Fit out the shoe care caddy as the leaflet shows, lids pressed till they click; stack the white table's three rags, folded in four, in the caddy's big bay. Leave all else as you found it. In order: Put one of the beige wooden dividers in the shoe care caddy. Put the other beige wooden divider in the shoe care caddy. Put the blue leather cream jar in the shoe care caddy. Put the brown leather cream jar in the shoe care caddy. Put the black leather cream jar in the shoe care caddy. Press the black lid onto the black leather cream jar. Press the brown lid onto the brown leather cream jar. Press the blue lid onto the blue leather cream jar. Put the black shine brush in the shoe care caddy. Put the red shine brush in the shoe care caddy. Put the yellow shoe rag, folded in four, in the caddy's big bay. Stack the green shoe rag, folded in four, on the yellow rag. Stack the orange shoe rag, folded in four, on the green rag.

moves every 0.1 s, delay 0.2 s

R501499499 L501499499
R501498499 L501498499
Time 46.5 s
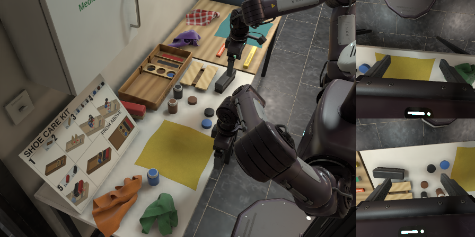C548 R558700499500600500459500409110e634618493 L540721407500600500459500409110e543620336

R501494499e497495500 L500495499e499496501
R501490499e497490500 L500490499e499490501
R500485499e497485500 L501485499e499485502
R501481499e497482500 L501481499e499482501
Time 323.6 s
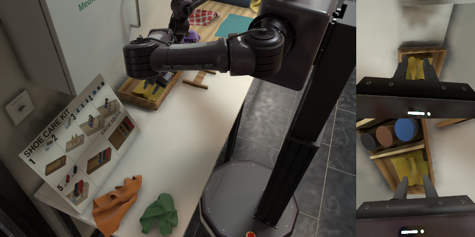C548 R487724528471596498580523445032e567633567 L472724491466593516415463538032e480626414

R501500500500499499500 L502499498
R500502500 L503500497
R497506501501498497500 L507500491
R494512502501497494500 L512501485
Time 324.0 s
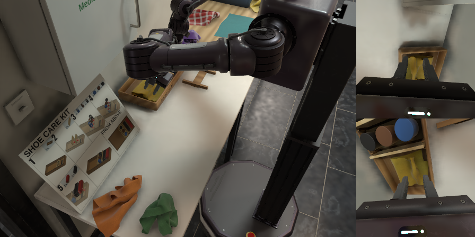C548 R487724528471596498581523446032e566633567 L472723490466593516415463538032e480626414

R491517504501496492500 L516502480e500499490
R489521504502495490500 L518502476
R488522505502494489500 L518501473499499499500
R488521505502494489504 L517500472498500497500
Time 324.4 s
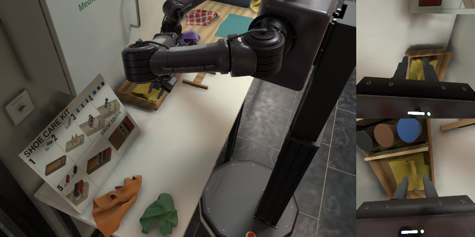C548 R483730530481598498585515450032e560634562 L478724483466593516415463538032e480626410

R491520505502496491500 L515500471498500496500
R493517504502497493500 L514499470498500496500
R496515503501498496497 L514499470498500496500
R499512501 L514499470498500496500e503494477
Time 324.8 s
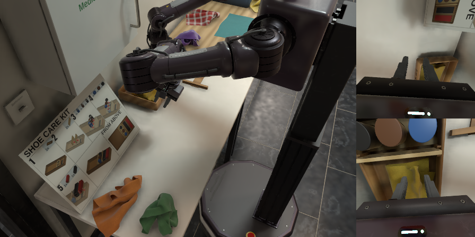C548 R478740532497600500590502457036e547638546 L484725471470595514414467538032e480625400

R501510501501499500500 L514499470498500495500
R502510501 L513498471498500495500
R502510500 L513499471498500496500
R502510500 L513499471498500496500
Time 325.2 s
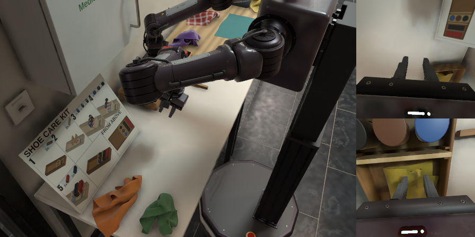C548 R476746532500600500591500460033e542642535 L490724457477597511412475539032e482623389

R503508501 L512499475498500496500
R503505500 L510499480498500497500
R503503501 L506499488
L503499495499500499500
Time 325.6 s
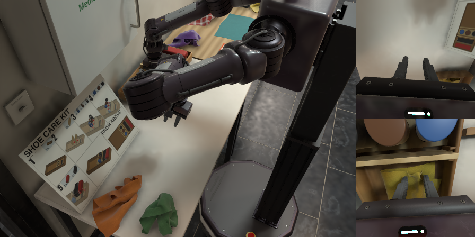C548 R476751532500600501591500459033e542645529 L495724445483598508410481540032e486622376

hold
R503499500
hold
hold
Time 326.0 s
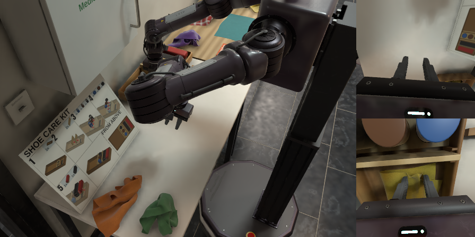C548 R476752533500600501591500459033e541646527 L496724442484599507410483540032e487622373

hold
hold
L502499501
L502500502
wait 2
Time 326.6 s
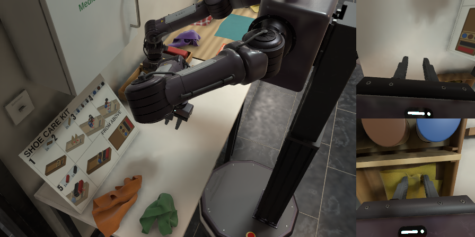C548 R476752532500600501591500459033e541646527 L496724443484599507410483540032e487622374

hold
R504498499500500500497
hold
R503498500
R503498500499500500497
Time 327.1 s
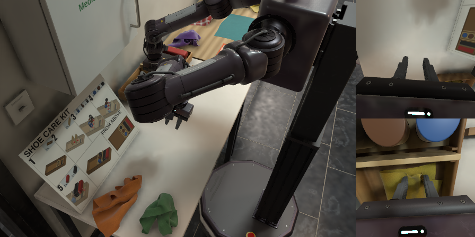C548 R476752532500600501591500459033e541646527 L496724443484599507410483540032e487622374

R504498500499500500497
hold
R504498501500500501497
hold
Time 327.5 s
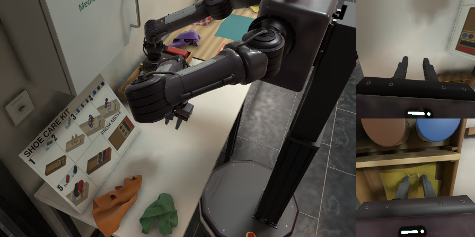C548 R476752532500600500591500459027e541646526 L496724443484599507410483540032e487622374

R503499500500501500497
R503499499
R504498499500500500497
hold
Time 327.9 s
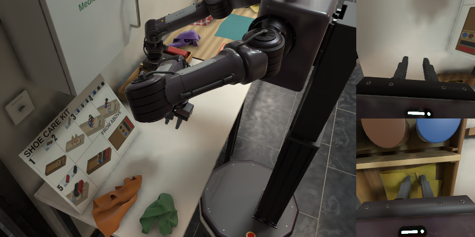C548 R476752532500600500591500459021e541646527 L496724443484599507410483540032e487622374

R503498501500500500497
hold
R504498499500500500497
hold
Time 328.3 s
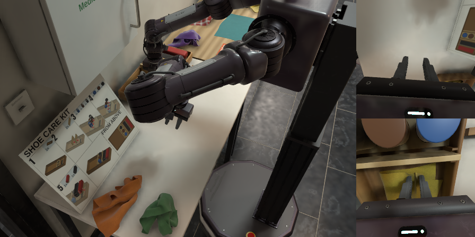C548 R476752533500600500591500459015e541646526 L496724443484599507410483540032e487622374

R503498500500500501497
R503499500
R504499501500500500497
hold
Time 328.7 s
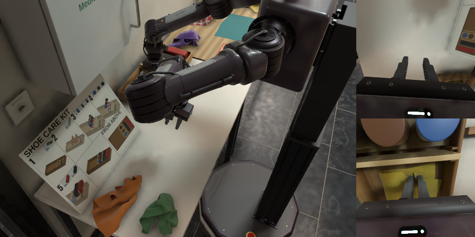C548 R476752532500600500591500459009e541646527 L496724443484599507410483540032e487622374

R504498499500500500497
hold
hold
hold
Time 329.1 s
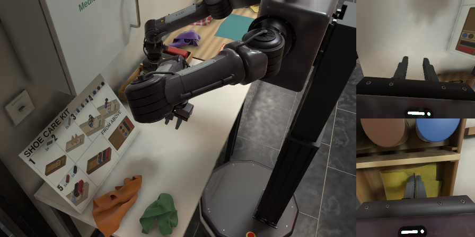C548 R476752532500600500591500459002e541646527 L496724443484599507410483540032e487622374

hold
R503498500500500500507
hold
hold
hold
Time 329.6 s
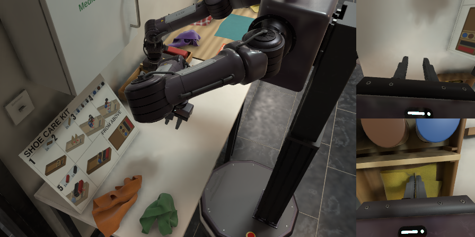C548 R476752532500600500591500459002e541646526 L496724443484599507410483540032e487622374

hold
hold
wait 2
R505499500
R507499500
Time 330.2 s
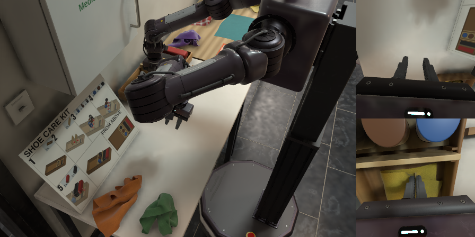C548 R476752532500600500591500459003e541646526 L496724443484599507410483540032e487622374

R509499500
R510500500
R508500499
R506499499
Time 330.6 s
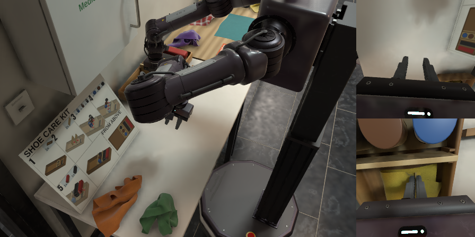C548 R477752532500600500591500459003e542645531 L496724443484599507410483540032e487622374

hold
R504499500
hold
hold
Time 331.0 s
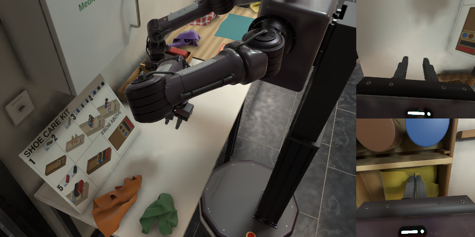C548 R479752532500600500591500459003e544645534 L496724443484599507410483540032e487622374

hold
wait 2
R504500501
hold
hold
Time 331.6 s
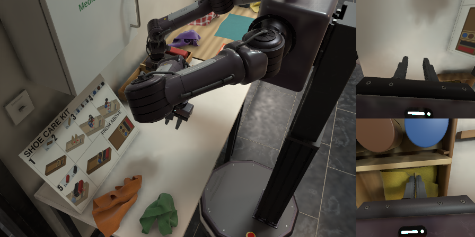C548 R479752532500600500591500459003e544645534 L496724443484599507410483540032e487622374

R503499500
hold
hold
R503500500
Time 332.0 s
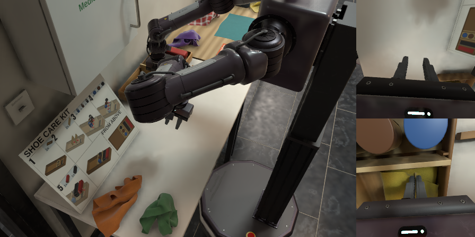C548 R480752532500600500591500459003e544645535 L496724443484599507410483540032e487622374

R503501500
R502502500
R502502500
R503502500
R503501500501500500515
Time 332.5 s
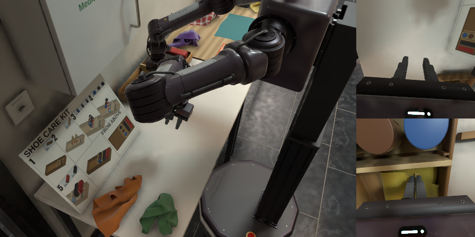C548 R479752532500600500591500459003e544646534 L496724443484598507410483540032e487622374

R503501500500500500506
R503501500500500500500
hold
R503499500
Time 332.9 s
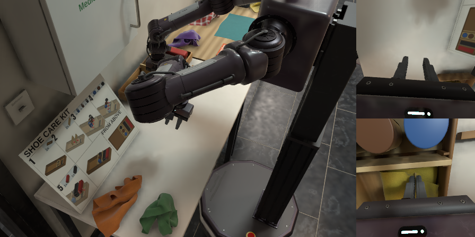C548 R480753532500600500591500459010e544646534 L496724443484599507410483540032e487622374

R504499499500500501497
R505499499500500501505
R506499499500500500500
R506499499500500500522
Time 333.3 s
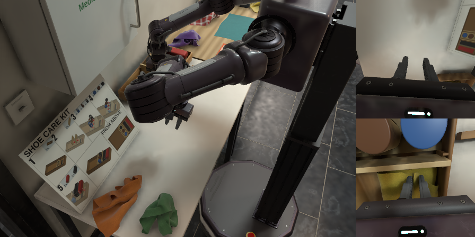C548 R480753532500600500591500459008e545646535 L496724443484599507410483540032e487622374

R506499499
R506498498
R506496499
R505496499
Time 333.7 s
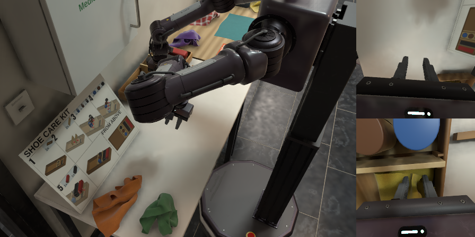C548 R482753531500600500591500459030e546646538 L496724443484599507410483540032e487622374

R503499499
hold
hold
hold
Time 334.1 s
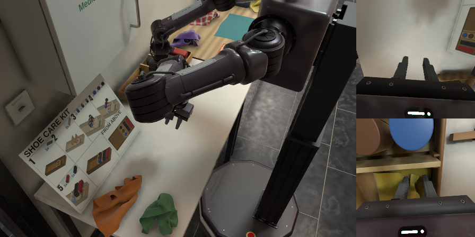C548 R483753531500600500591500459030e547645540 L496724443484599507410483540032e487622374

hold
R502498500
R502495500
R502491501
R502487501
R502485500
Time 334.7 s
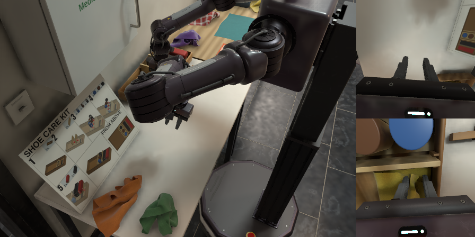C548 R483752531500600500591500459030e547645541 L496724443484599507410483540032e487622374

R502484500
R502484500
R503482499500500502500
R505480497500501504504
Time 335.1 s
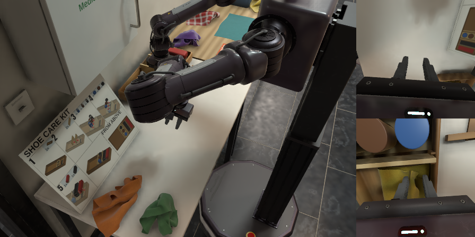C548 R483746531500600500591500459030e548642544 L496724443484599507410483540032e487622374

R507478495499502507500
R508476493499503509500
R509474492499503510500
R509474492499503511500
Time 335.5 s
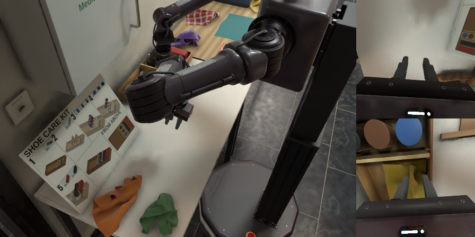C548 R484737529493600500590506458034e553638553 L496724443484599507410483540032e487622374

R508478493499503510500 L501499500
R507484494500502507500e511493511
R504490496500501504503
R502495499
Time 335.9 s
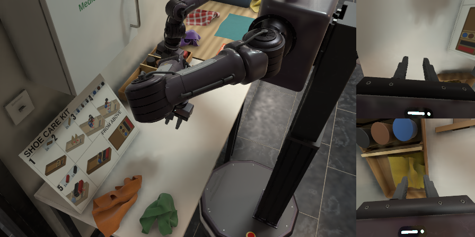C548 R488727526478597500586520453034e563636564 L496724443484599507410483540032e487622374

hold
R501499500500500500497
hold
hold
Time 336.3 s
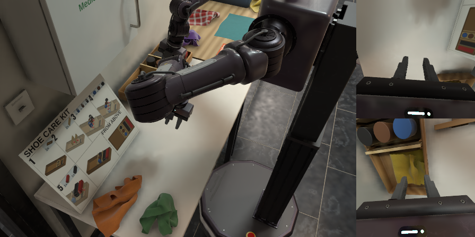C548 R488724525474597500585523452037e565634566 L496724443484599507410483540032e487622374

R502500500500500500497
hold
R501500500
hold
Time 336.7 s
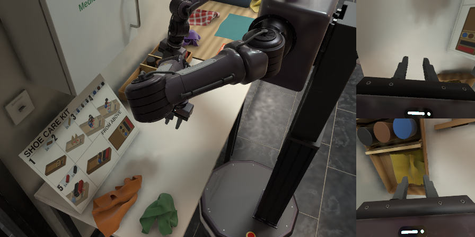C548 R489724525474597500585523452033e565634566 L496724443484599507410483540032e487622374

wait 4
R500499500
hold
hold
hold
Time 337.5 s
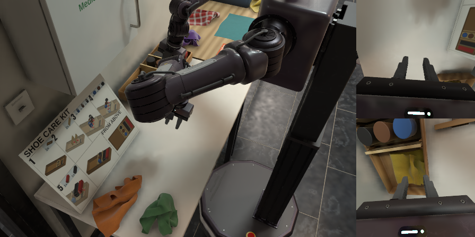C548 R488724525474597500585523452033e564634565 L496724443484599507410483540032e487622374

R502499499
R504499496498500501500
R509498489496499502500
R515498482494499502500
R520497475491499503500
R524496469489499504500
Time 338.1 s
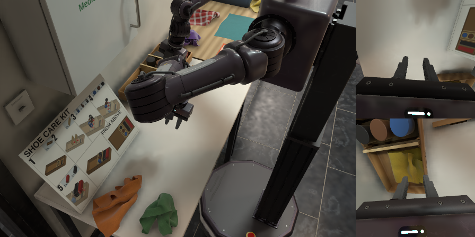C548 R490724523473596497585522452033e566634567 L496724443484599507410483540032e487622374

R526496467488499504500
R525496466488498503500
R525496466488498503500e519507506
R525496467488499504500e520506506
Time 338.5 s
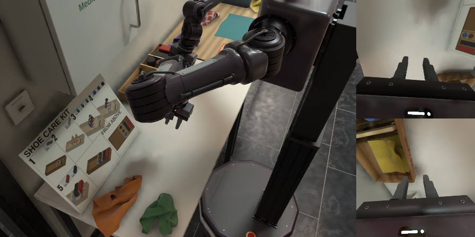C548 R500722510468593482584519450033e575638571 L496724443484599507410483540032e487622374

R522497472489499503500
R517497479492499502500
R510498487495499502500
R505499494
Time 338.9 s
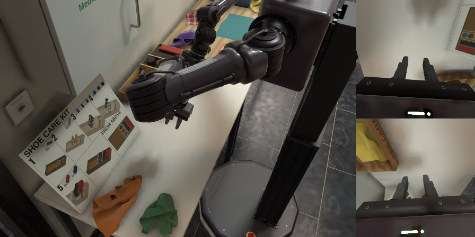C548 R510721495465587466585515449033e583641573 L496724443484599507410483540032e487622374

hold
hold
hold
B500503501
